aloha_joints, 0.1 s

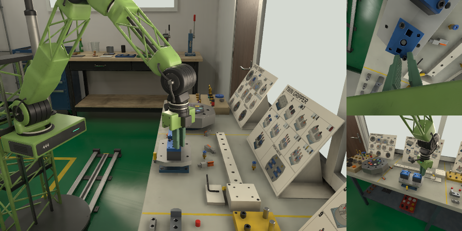R joints 8 37 97 0 46 -163, 868 -109 109, 1 0 -100, 42 91 1, 15. Torso joints 580. Camera 1154 -875 535, -35 87 -35, 93 37 0
[0.135, 0.639, 1.697, 0.004, 0.795, -2.846, 0.14, 0.580]

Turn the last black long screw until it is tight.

[0.133, 0.639, 1.698, 0.000, 0.794, -2.545, 0.00, 0.580]
